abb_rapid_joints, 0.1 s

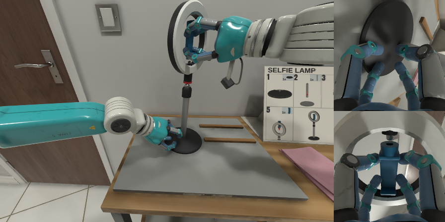R joints 57 53 -63 118 -16 -24 43, 516 -43 344, 65 76 0, -55 47 69, 35, tips 0 -25 123, 25 0 123, 0 23 123, -27 0 123. L joints 44 28 -65 90 -142 37 62, 493 -4 48, 43 -61 -66, 85 2 53, 28, tips 0 21 123, 21 0 123, 0 -21 123, -21 0 123. Torso joints 471. Base. Head 3 29. Camera 166 5 332, 88 4 -48, 5 -100 0
T_ROB_R: MoveAbsJ [57.1,53.1,-63.4,118.3,-16.3,-24.2,42.5], vmax, fine, tool0;
T_ROB_R: g_MoveTo 35.2;
T_ROB_R: Set_thumb [0.0,-25.4,122.8];
T_ROB_R: Set_index [24.8,0.0,123.0];
T_ROB_R: Set_middle [0.0,23.3,122.5];
T_ROB_R: Set_ring [-26.8,0.0,123.2];
T_ROB_L: MoveAbsJ [44.3,28.1,-64.7,90.3,-141.7,36.9,61.6], vmax, fine, tool0;
T_ROB_L: g_MoveTo 28.1;
T_ROB_L: Set_thumb [0.0,20.7,123.1];
T_ROB_L: Set_index [20.8,0.0,123.0];
T_ROB_L: Set_middle [0.0,-20.8,123.1];
T_ROB_L: Set_ring [-20.6,0.0,123.2];
Set_torso [471.3];
Set_base [0.0,0.0,0.0];
Set_head [2.8,28.5];

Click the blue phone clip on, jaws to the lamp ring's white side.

T_ROB_R: MoveAbsJ [57.1,52.9,-63.3,117.9,-16.3,-24.0,42.6], vmax, fine, tool0;
T_ROB_R: g_MoveTo 20.7;
T_ROB_R: Set_thumb [0.0,-21.6,121.2];
T_ROB_R: Set_index [19.6,0.0,121.3];
T_ROB_R: Set_middle [-3.0,17.1,120.8];
T_ROB_R: Set_ring [-20.8,1.0,121.3];
T_ROB_L: MoveAbsJ [44.1,27.7,-65.1,89.1,-141.7,36.5,61.3], vmax, fine, tool0;
T_ROB_L: g_MoveTo 38.4;
T_ROB_L: Set_thumb [0.0,20.9,122.8];
T_ROB_L: Set_index [28.9,0.0,126.1];
T_ROB_L: Set_middle [0.0,-30.9,126.3];
T_ROB_L: Set_ring [-20.9,0.0,123.3];
Set_base [-0.1,0.0,0.0];
Set_head [2.6,28.5];
